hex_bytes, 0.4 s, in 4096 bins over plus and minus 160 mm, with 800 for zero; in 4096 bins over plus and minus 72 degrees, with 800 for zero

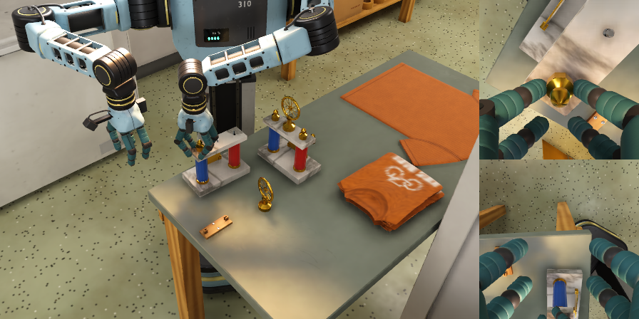R -254 745 856, 0 100 0, -61 0 79, 49, tips 19 -33 131, 19 33 131, -19 32 131, -19 -32 131. L -110 831 955, 0 100 0, 96 0 -27, 19, tips 18 18 131, 19 -17 131, -19 -17 131, -19 16 131. Base. Camera 985, 0 67 74, 100 0 0

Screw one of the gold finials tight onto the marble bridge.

8008008008008008008D9800800800800800800800800800800800800800800800800800800D188008008008007D680E8008438028007BC800800800800
